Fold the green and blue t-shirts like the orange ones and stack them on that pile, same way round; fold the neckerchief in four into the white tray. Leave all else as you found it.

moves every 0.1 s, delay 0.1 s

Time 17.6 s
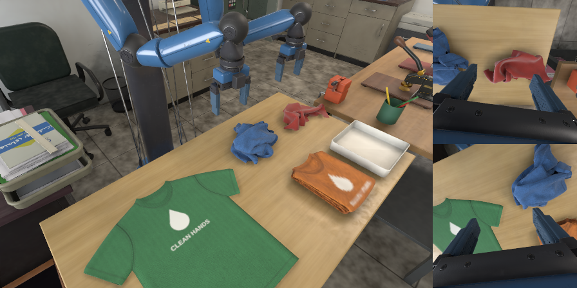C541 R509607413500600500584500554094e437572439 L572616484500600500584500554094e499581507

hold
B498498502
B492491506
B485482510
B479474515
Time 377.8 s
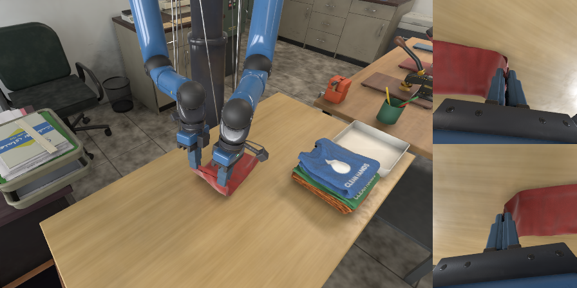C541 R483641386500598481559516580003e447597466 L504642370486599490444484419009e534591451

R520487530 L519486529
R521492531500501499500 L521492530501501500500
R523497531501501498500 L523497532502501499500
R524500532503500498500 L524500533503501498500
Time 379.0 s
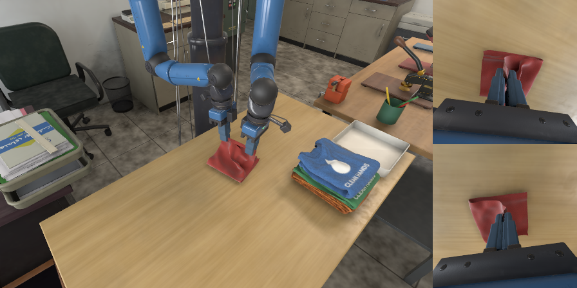C541 R507644419509599491560502580003e444599478 L528645403494600502440498420009e544599479

R500500500501500500500
hold
hold
R501507502501500499500 L501507502502500499500
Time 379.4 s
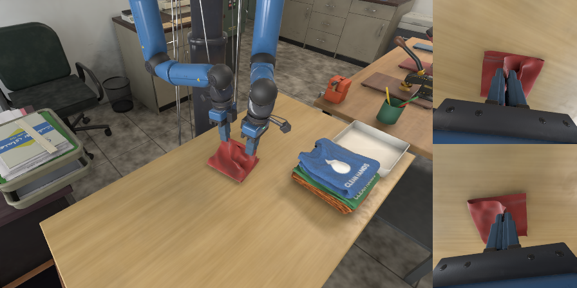C541 R507644419509599491560502580003e444599478 L528645403495600502440498420009e544599480

R503515505503500497500 L503515505504500498500
R504520508505499496500 L504520507505500496500
R505522508505499496500 L505522508505501496500
R504520507504499497500 L504520507504501497500
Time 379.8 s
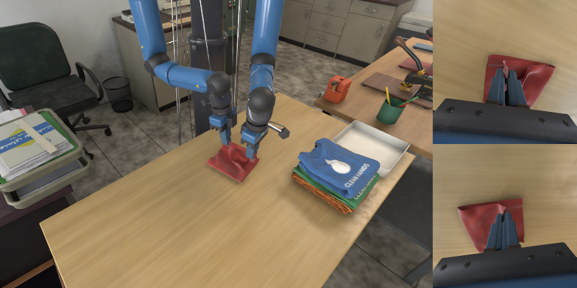C541 R509651421513599497559495580003e444599479 L529652406499600508440506420009e544599479

R504516505503499497500 L504516506503500497500
R503511504503500498500 L503511504502500498500
R502508503502500499500 L502507503502500499500
R501504501501500499500 L501503501
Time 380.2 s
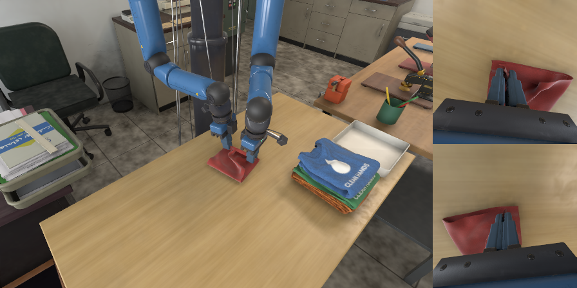C541 R510658424516599502559489580003e443599479 L531658408502599513440511421009e544599479

L501501500
hold
hold
R500499501500500500515
R500499501500500500504
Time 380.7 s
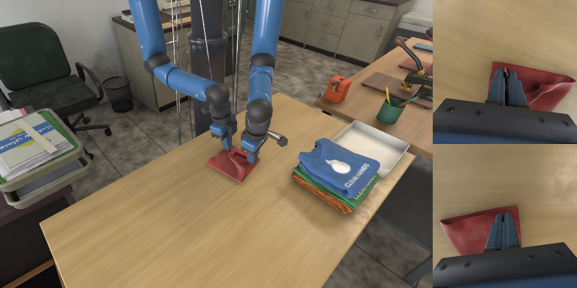C541 R510658424517598502559488580003e443599479 L531659408503599513440512421009e544599479

R500500500500500500507
R501500500 L500500501
R501500501500500500503 L500500501500500500515
R501500502 L501500501500500500505
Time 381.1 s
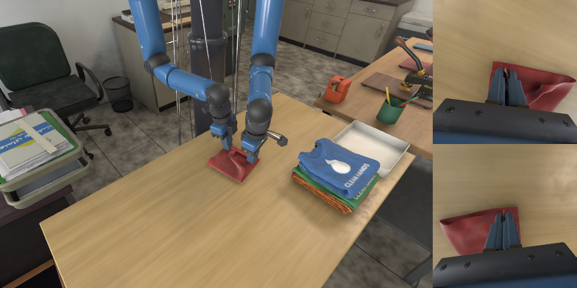C541 R511658424517598502559488580004e443599479 L531659408503599513440512421009e544599479

R501500502500500500509 L502499502500500500510
R502499503 L503499504
R504499505500500500505 L503500505
R506499508 L505499507
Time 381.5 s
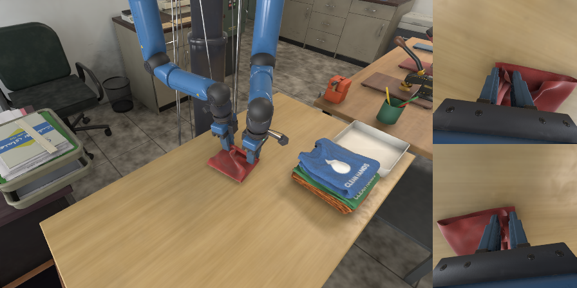C541 R511658425517598502559488580024e443599479 L532659409503599513440512421019e544599480

R507498509500500500504 L507498509500500500514
R506497508 L506497509
R504496506499500500500 L504496507500500501500
R501490503497500500500 L501491504500500503500
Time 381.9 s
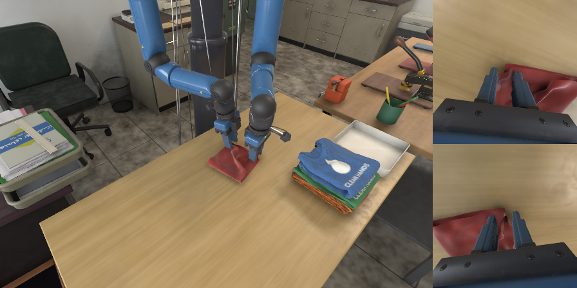C541 R514657429517599502559488580028e443599479 L535658413502599513440512421028e545600484

R500484500496500500500 L498485501500500505500
R499483499497501500500 L497484500500500505500
R499485499498501500500 L498486500500500504500
R500492499498500500500 L499492500
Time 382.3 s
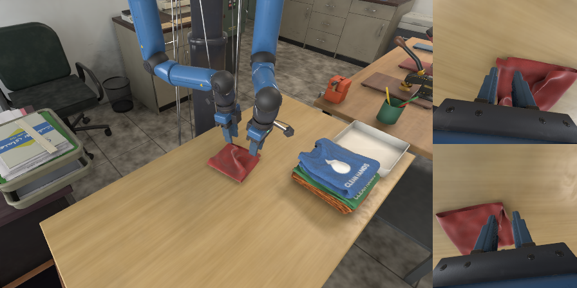C541 R514651429517599497559492580028e442599481 L534652413496599513440508421028e545600485

R500498500
hold
hold
R498499502500500500504 L493501497
R495499505500500499510 L486503494500500498505
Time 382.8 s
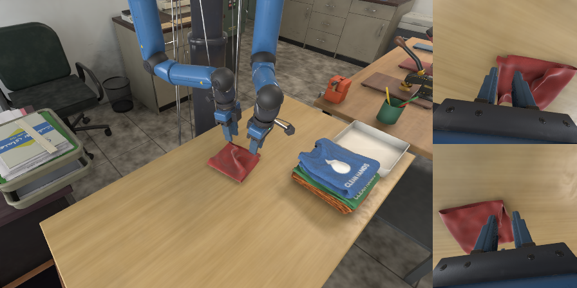C541 R514650429517598496559494580028e442599481 L534651413495599513439507421028e545600485

R494499506 L482505492500500497500
R494499506499500499515 L481506492500500496503
R495499505 L486508494500500497500
R496499503500500500507 L492509497499500498500
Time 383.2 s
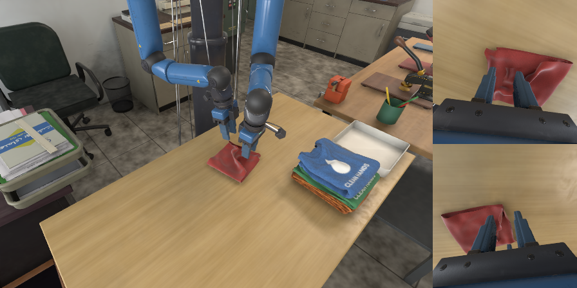C541 R512649431518598495559493580041e439600483 L527653410499599513440510421033e544599481

R498500502 L496510499
R499500501 L498511500
R499500501 L499509500499500499500
L499506500
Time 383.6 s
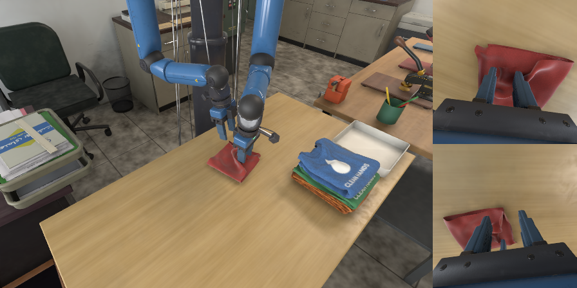C541 R510649432518598495559493580048e438600484 L524658409501599512440511421031e543599480

L499503500
R500500500500500500505
L500500500
hold
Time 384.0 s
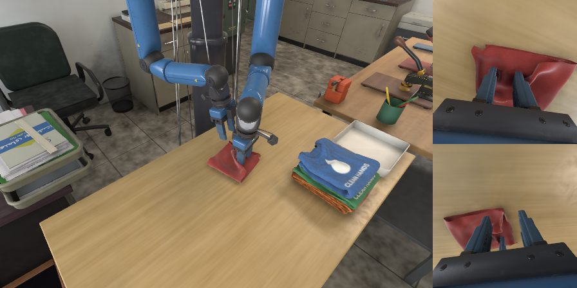C541 R510649432518598495559493580048e437600485 L524659409502599512440511421031e543599480

hold
R500499500500500500497
hold
hold
R500500500
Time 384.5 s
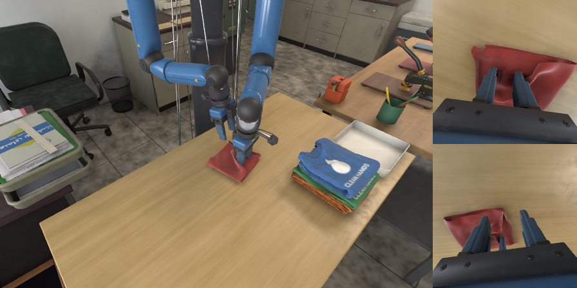C541 R510649432518598495559493580053e437600485 L524659409502599512440510421031e543599480

hold
L500500500
L500501500
hold
L500501500
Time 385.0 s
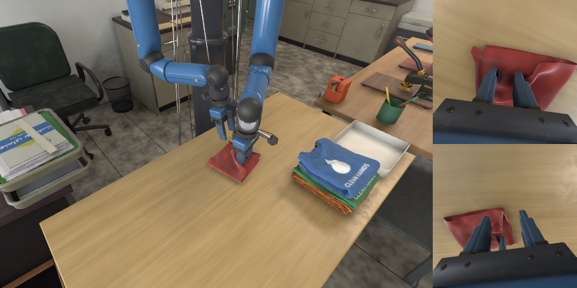C541 R510649432518598495559493580050e437600484 L524660409502599512440510421031e543599480

L500500501500500500492
L501500502
L502500502500500500490
L502500503500500500493
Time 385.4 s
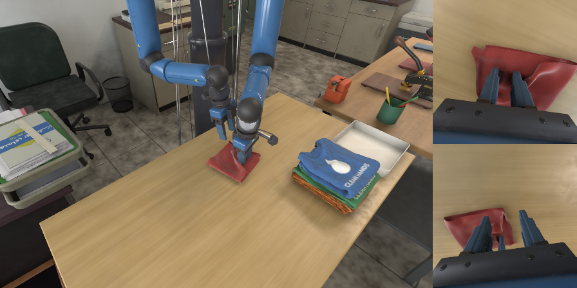C541 R510649432518598495559493580050e437600484 L524660410502599512440510421021e543599480

L502500503500500500490
L502500503
L502500502
hold
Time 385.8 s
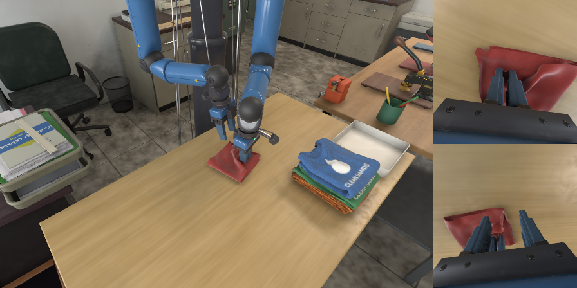C541 R510649432518598495559493580050e437600484 L525660411502599512440510421011e544600481

hold
hold
L501500501500500500497
L502500502500500500494
L502500503500500500494
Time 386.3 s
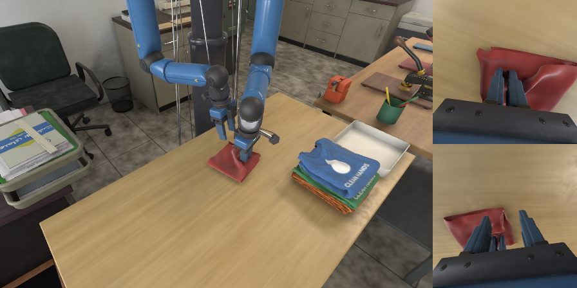C541 R510649432518598495559493580050e437600484 L526660411502599512440510421011e544600482

L502501503500500500494
L501501502
L500500501
hold
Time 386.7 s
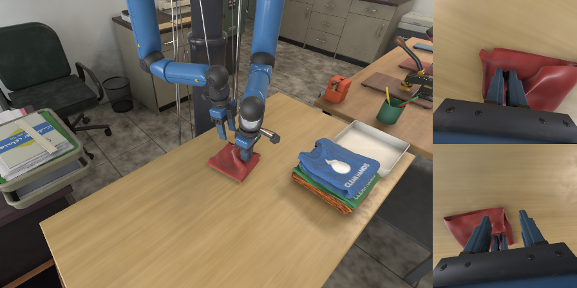C541 R510649432518598495559493580050e437600484 L526660412502599512440510421011e544600483

hold
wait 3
L501497500
L502495500
L504495500
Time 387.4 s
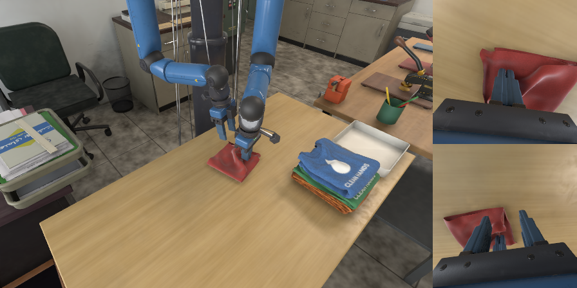C541 R510649432518598495559493580050e437600484 L527660412502599512440510421002e544600483

L505495500
L505496499
L506498499
L507499500
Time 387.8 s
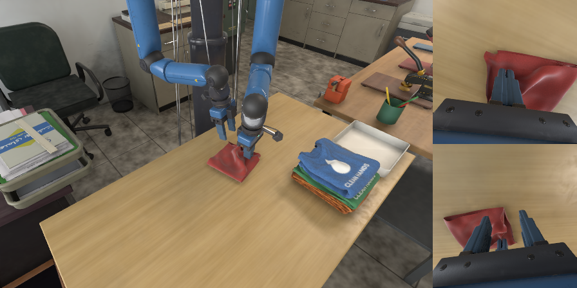C541 R510649432518598495559493580050e437600484 L528658412502599512440510421002e544600483

L508499500
L508499500
L508499500
L507500500
